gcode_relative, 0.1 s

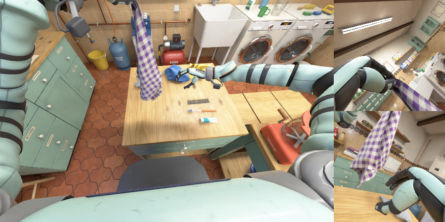R 497 -125 1029, -3 63 -78, 52 68 53, 41, tips 13 13 105, 17 66 105, 4 67 105. L 463 41 1342, 54 -54 -64, -46 45 -77, 0, tips 14 -41 102, 16 -48 106, 4 -37 101. Base. Head -6 54. Camera 97 -8 1425, 53 -6 -85, -10 -100 1

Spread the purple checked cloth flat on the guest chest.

T1 G91 G1 X-0.4 Y2.4 Z0.9 A1.5 B2.9 C-1.5 S39.5
T1 M100 (thumb) 1.2 0.9 0.0
